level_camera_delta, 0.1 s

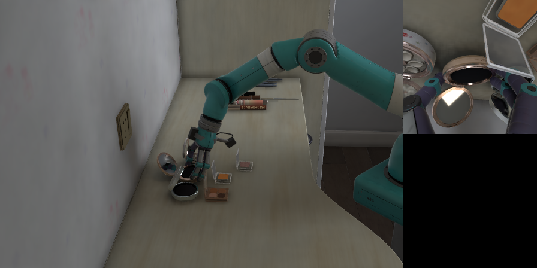R -54 727 1182, -37 91 -17, 32 -5 -95, 60, tips 0 -39 122, 10 37 123, -10 33 123. Camera 750, -2 46 89, 100 4 0

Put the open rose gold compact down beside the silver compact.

R500505499500500500485t500513499i500486498m500492499
